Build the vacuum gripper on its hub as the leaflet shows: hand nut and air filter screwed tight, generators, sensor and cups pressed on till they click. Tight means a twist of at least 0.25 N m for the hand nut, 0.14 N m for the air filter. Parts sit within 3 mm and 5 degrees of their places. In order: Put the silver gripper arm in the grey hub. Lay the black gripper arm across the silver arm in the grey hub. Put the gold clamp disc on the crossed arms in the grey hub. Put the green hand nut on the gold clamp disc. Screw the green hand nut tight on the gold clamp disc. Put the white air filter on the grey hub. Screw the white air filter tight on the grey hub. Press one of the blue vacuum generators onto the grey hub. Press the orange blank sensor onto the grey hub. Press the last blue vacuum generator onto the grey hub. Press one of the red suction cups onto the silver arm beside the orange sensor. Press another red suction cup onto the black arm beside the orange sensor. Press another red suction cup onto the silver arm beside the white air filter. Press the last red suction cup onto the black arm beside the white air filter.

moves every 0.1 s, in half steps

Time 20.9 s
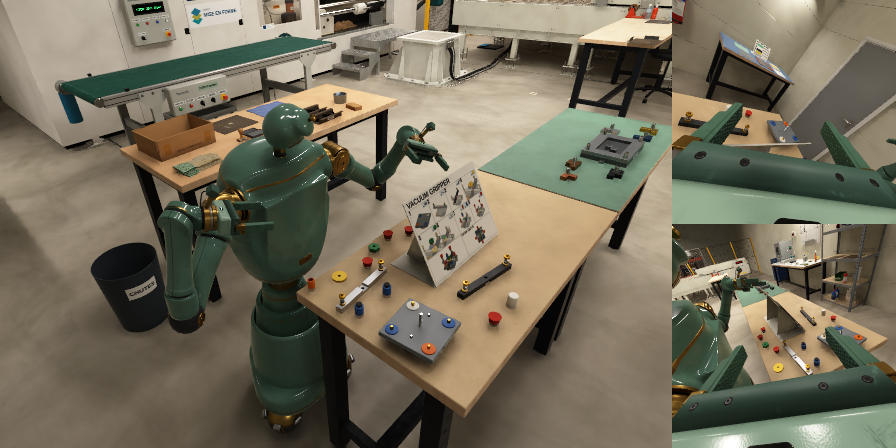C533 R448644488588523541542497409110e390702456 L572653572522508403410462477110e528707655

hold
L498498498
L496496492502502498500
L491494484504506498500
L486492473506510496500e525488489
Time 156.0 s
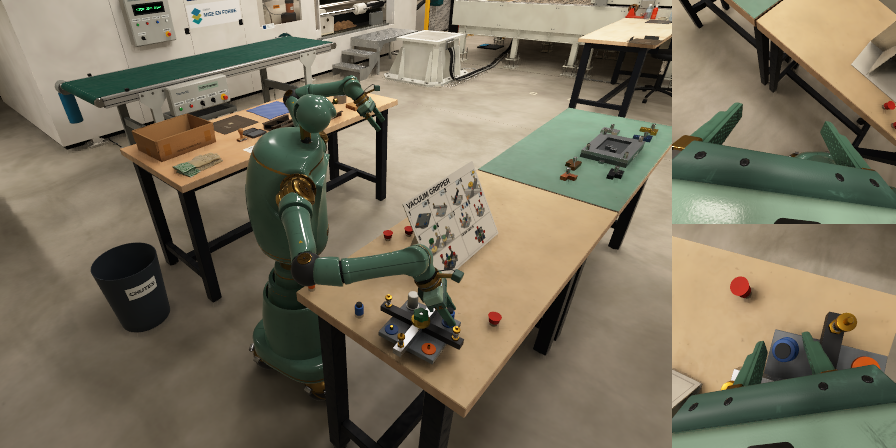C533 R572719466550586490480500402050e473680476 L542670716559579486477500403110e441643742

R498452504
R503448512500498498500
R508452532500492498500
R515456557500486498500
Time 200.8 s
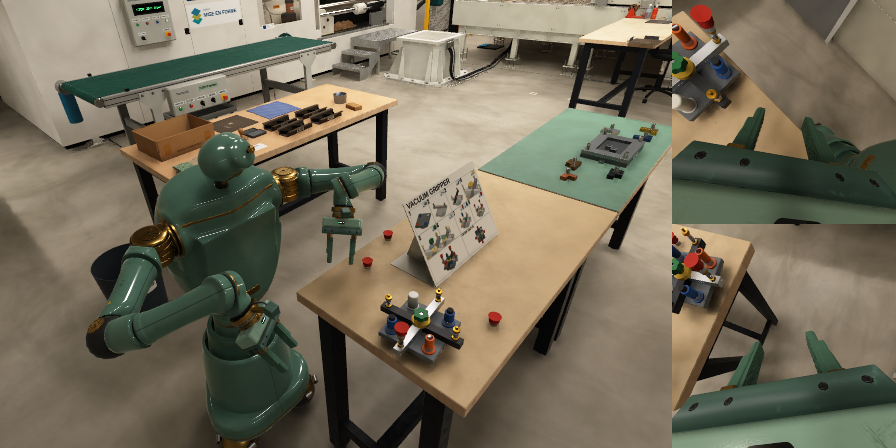C533 R467691411555583490482500402060e368671411 L495691493491583445401500516052e525667588

B498492522
B498488534
B497485545
B497481554
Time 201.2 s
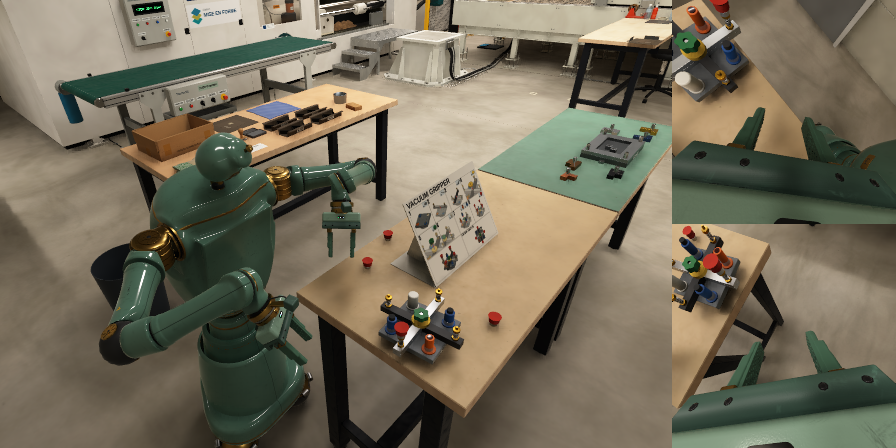C533 R477691417556583496493500400060e378671407 L496691502497583444400500505052e516667598

B497478562
L498500500 B496475569
B496473575
B496473577
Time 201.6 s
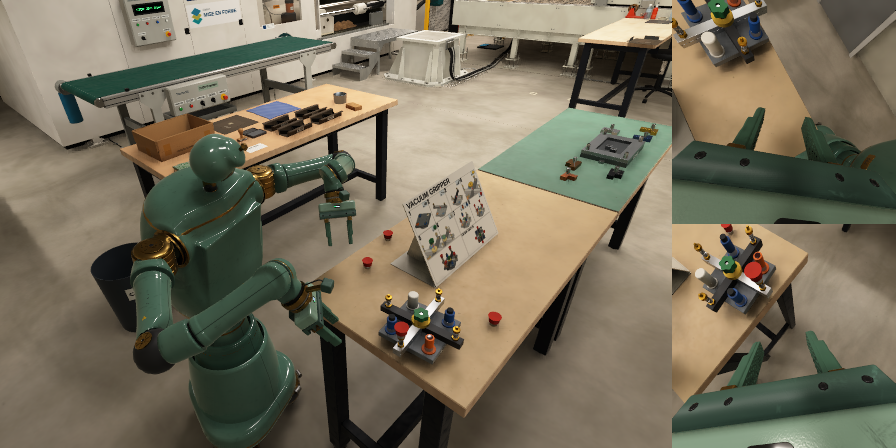C533 R495691431555583508514500401060e399671401 L495691518509583445401500484052e496667616

B496472578
B496472577
B496473576
B496475571
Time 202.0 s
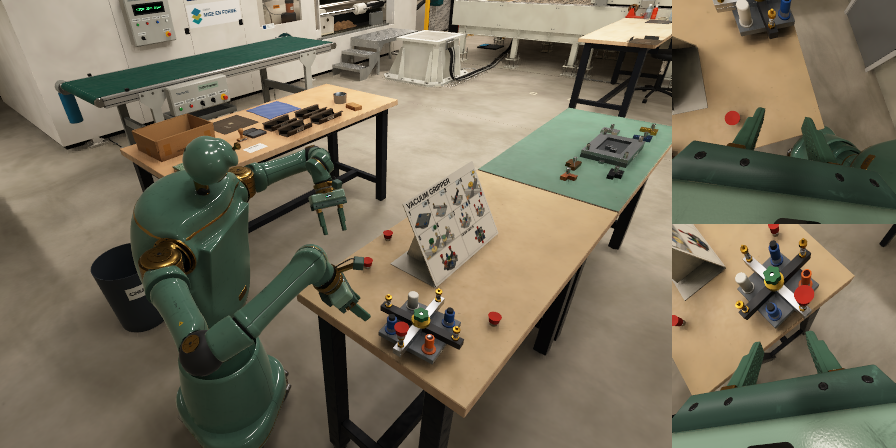C533 R510691451552583520537500407060e423671399 L490691535521583448408500462052e469667631

B496477564
B497481556
B497484547
B497487536
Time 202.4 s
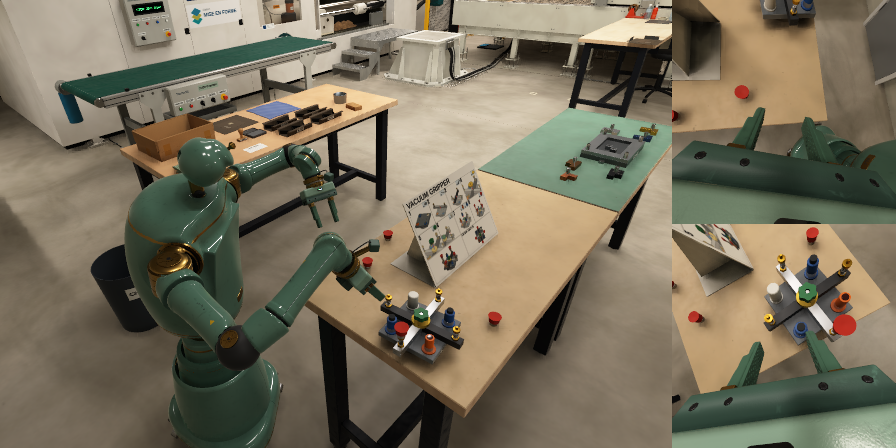C533 R517691466548583528551500414060e442671402 L484691547529583452415500448052e446667638

B498491525
B499495513
B501500503
B503504498
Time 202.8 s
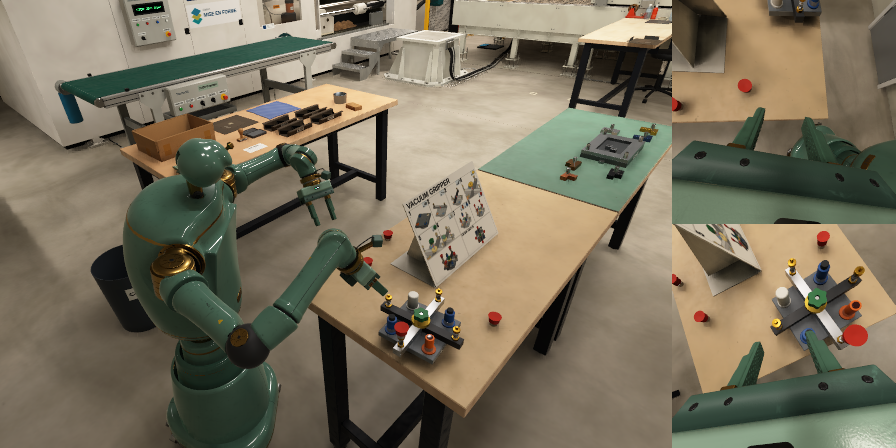C533 R519691469547583530554500416060e447671403 L483691549531583453417500445052e440667639

B505508495
B507512493
B509515491
B512519490
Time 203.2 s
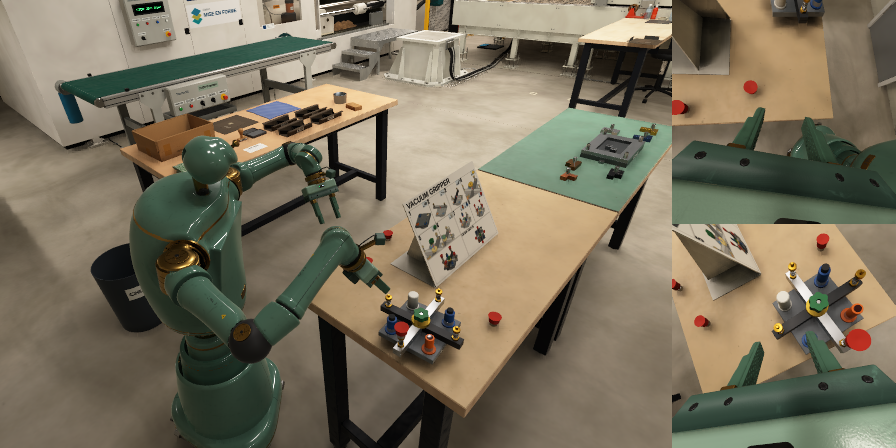C533 R521691472548583529552500414060e447671406 L487691552530583453415500447052e445667642

B514523489
B516526487
B519529485
B520531483
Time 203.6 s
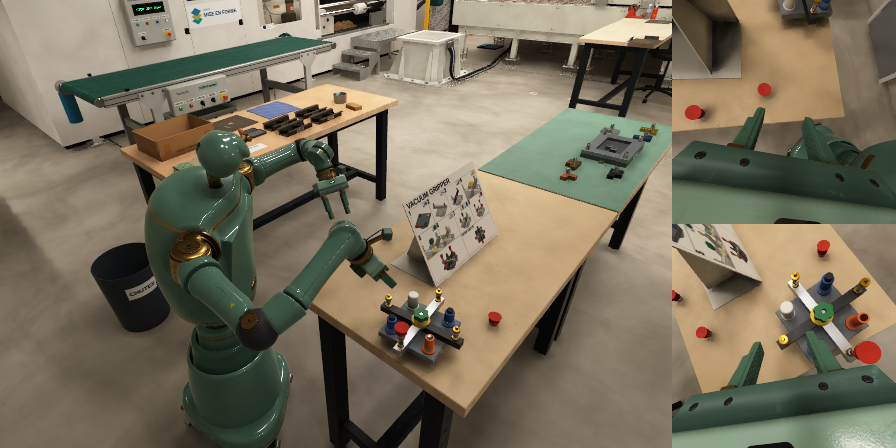C533 R527691477549583527548500412060e450671414 L496691559528583451413500450052e457667650

B522534482
B523536481
B525538480
B526540480
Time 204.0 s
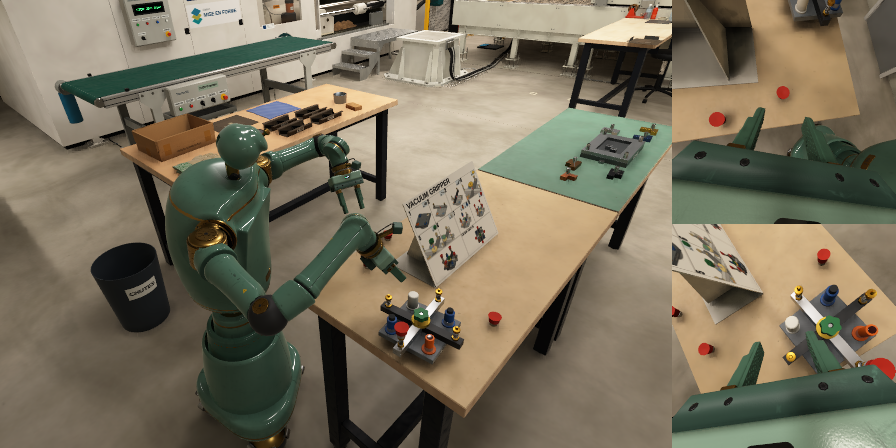C533 R534691484551583524543500410060e454671425 L509691567525583450411500455052e475667660

B526541479
B527542478
B528542478
B527542478
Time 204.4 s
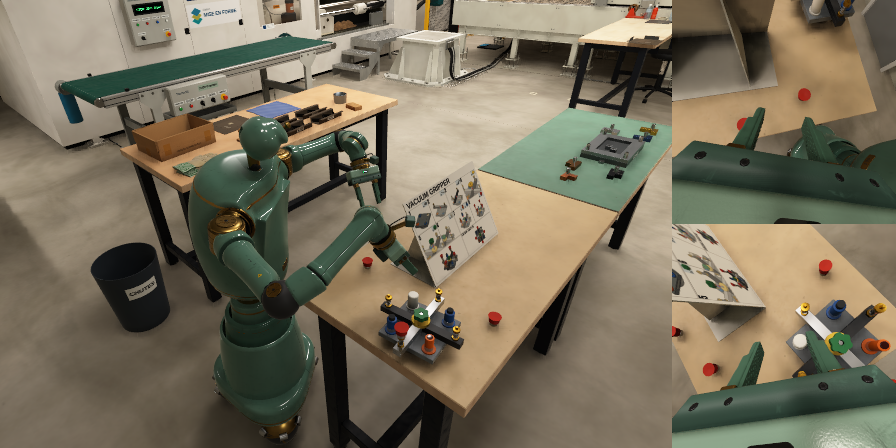C533 R544691491552583521537500407060e460671437 L524691575522583448408500461052e496667670

B527542478
R498498500 B527542478
B526541479
B526540480
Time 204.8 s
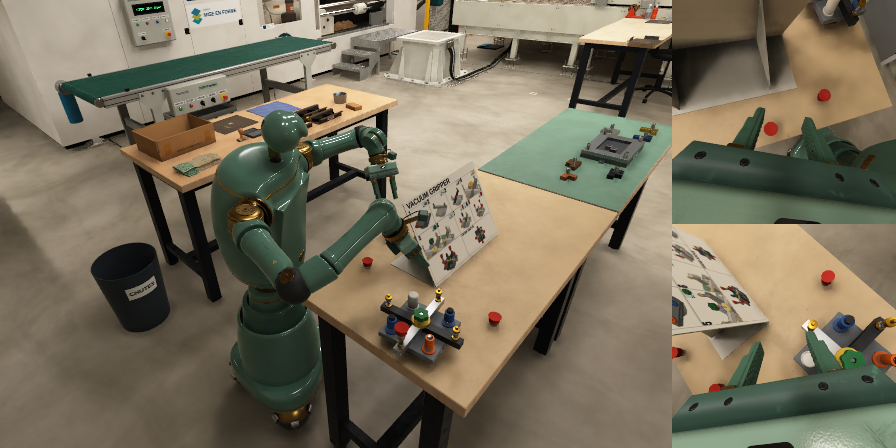C533 R554691497553583517531500405060e467671449 L539691583518583447405500467052e517667679

B524538481
B523536481
B522533482
B520531484
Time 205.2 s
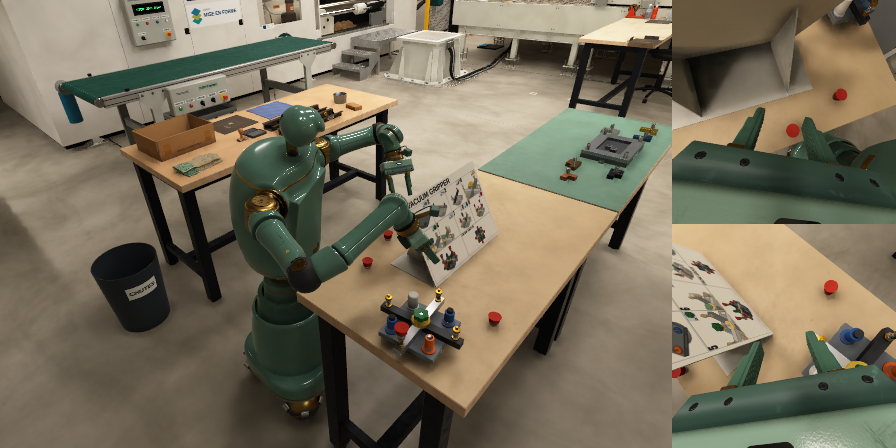C533 R562691502554583514526500403060e473671459 L552691588515583446404500473052e537667686

B518529485
B516526487
B514522489
B512518490
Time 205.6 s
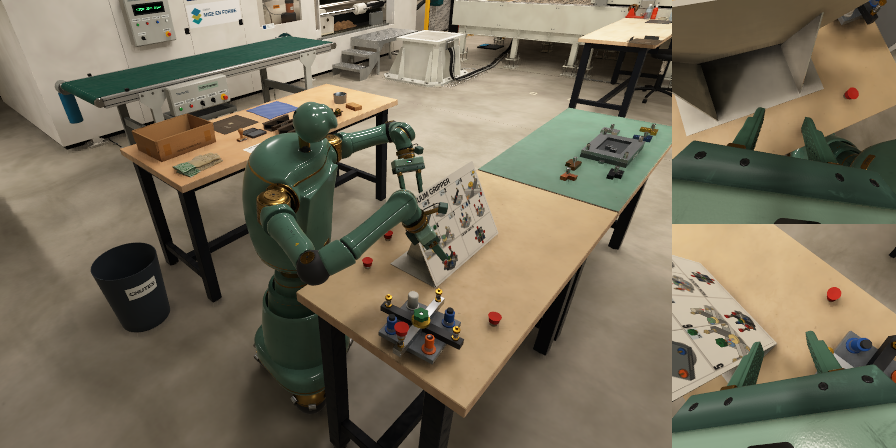C533 R569691505555583512522500402060e478671466 L562691592513583445403500476052e550667690

B509515492
B507511494
B505507496
hold
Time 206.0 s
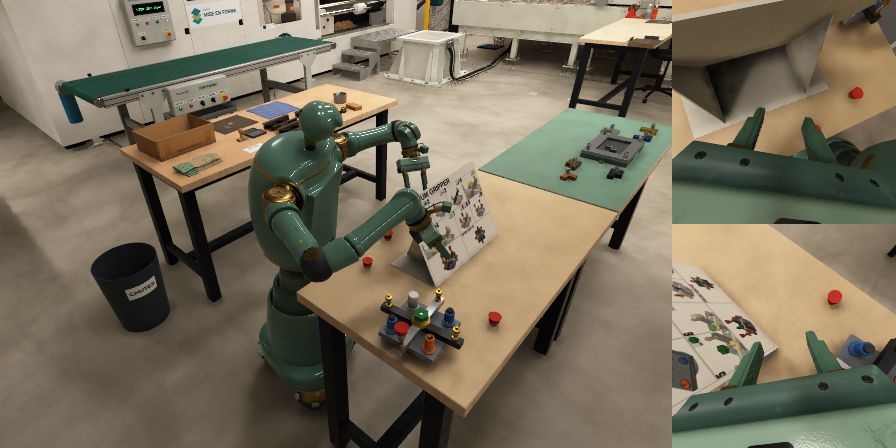C533 R571691506555583511520500402060e480671469 L566691593512583445402500478052e557667692

hold
hold
hold
hold
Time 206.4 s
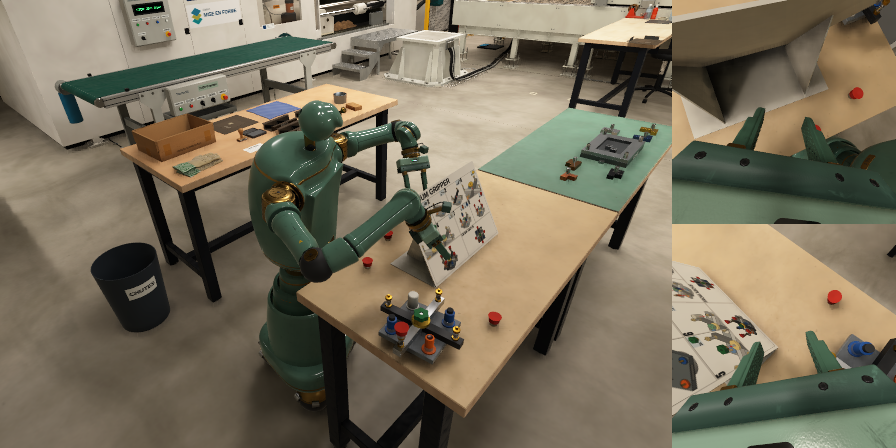C533 R571691506555583511520500402060e480671469 L566691593512583445402500478052e557667692

hold
hold
R515512487500506500500 L505498516500496500500
R532526470500512500500 L514500533500490500500
R551540453500518500500 L519500547500486500500
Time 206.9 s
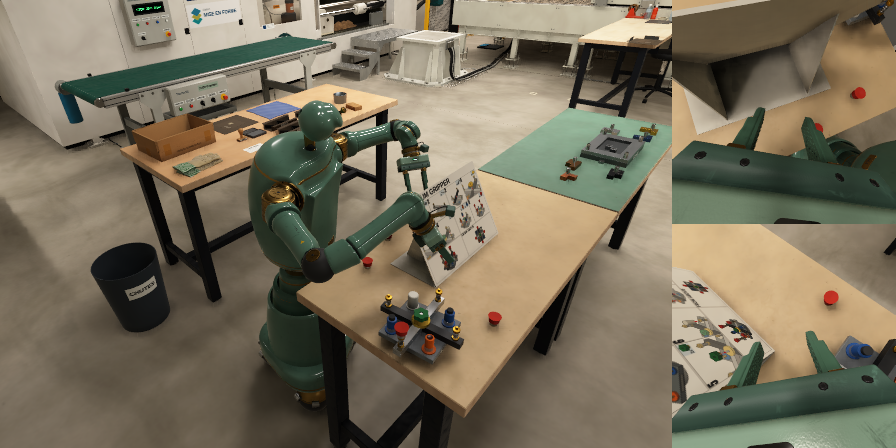C533 R574694503555583509516500401060e482673470 L567691596514583446403500474052e555667695

R563548442500524498500 L521498553500486500500
R569554438500528498500 L517498545502488500500
R570558434500528498500 L512500531502492500500
R570556434500528496500 L507500520500494500500
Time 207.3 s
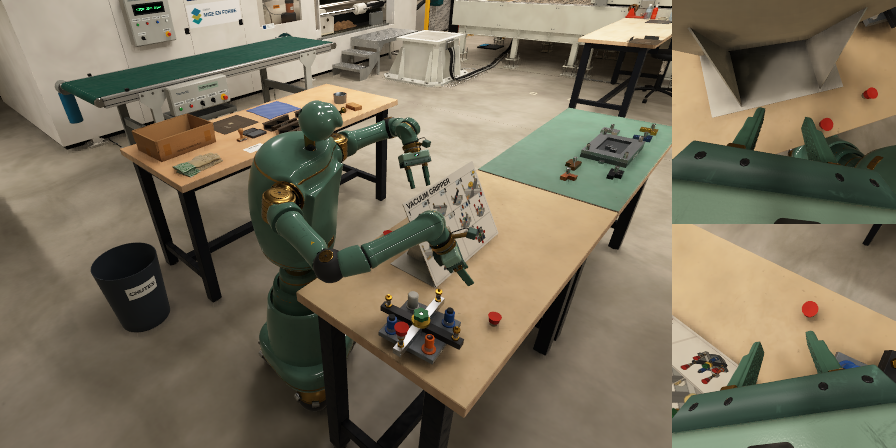C533 R589705490556583499498501400060e489677475 L571691605519583447406500466052e550667702

R565552438498526496500 L505500512
R553542449498522498500
R540530462498516498500
R527518474498510498500
